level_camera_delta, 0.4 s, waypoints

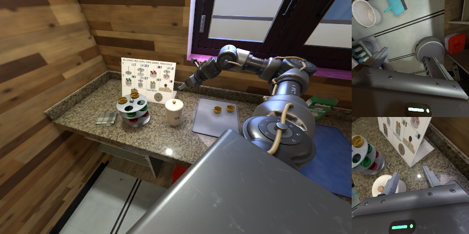R 53 392 633, -54 71 46, 65 0 76, 64. L -531 360 -183, 0 100 0, 73 0 68, 110. Base. Head -43 47. Camera 601, 0 73 68, 100 0 0

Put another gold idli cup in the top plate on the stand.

R642565480504494505500 L500500500500500500500 B500500500 E501500
